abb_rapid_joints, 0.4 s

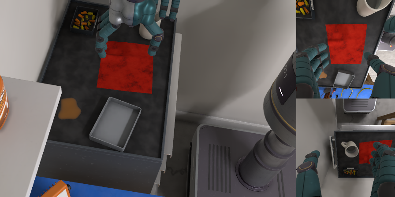R joints -9 33 -13 106 -19 42 -77, 655 -232 191, 0 0 -100, 0 100 0, 202, tips 0 -119 232, 37 116 235, 0 116 235, -37 116 235. L joints -14 57 0 82 -26 49 38, 757 -4 103, -1 0 -100, -100 -9 1, 144, tips 0 87 232, 37 -85 235, 0 -85 235, -37 -84 235. Torso joints 291. Camera 716 917 1079, -5 -59 -81, -98 -11 14
T_ROB_R: MoveAbsJ [-9.4,33.4,-13.2,105.9,-19.3,42.3,-77.2], vmax, fine, tool0;
T_ROB_R: g_MoveTo 201.7;
T_ROB_R: Set_thumb [0.0,-119.0,232.1];
T_ROB_R: Set_index [36.8,116.4,234.7];
T_ROB_R: Set_middle [0.0,116.4,234.7];
T_ROB_R: Set_ring [-36.8,116.4,234.7];
T_ROB_L: MoveAbsJ [-14.3,57.4,-0.2,82.2,-26.3,48.8,38.1], vmax, fine, tool0;
T_ROB_L: g_MoveTo 143.7;
T_ROB_L: Set_thumb [0.0,87.4,231.8];
T_ROB_L: Set_index [36.8,-84.6,234.7];
T_ROB_L: Set_middle [0.0,-84.6,234.7];
T_ROB_L: Set_ring [-36.8,-84.4,234.7];
Set_torso [291.5];

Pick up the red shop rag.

T_ROB_R: MoveAbsJ [-9.4,33.5,-13.2,105.7,-19.3,42.4,-77.2], vmax, fine, tool0;
T_ROB_L: MoveAbsJ [-14.0,58.6,-0.7,82.7,-26.7,46.7,38.4], vmax, fine, tool0;
T_ROB_L: g_MoveTo 133.4;
T_ROB_L: Set_thumb [0.0,81.4,231.8];
T_ROB_L: Set_index [36.9,-79.6,234.7];
T_ROB_L: Set_middle [0.0,-79.6,234.7];
T_ROB_L: Set_ring [-36.9,-79.4,234.7];
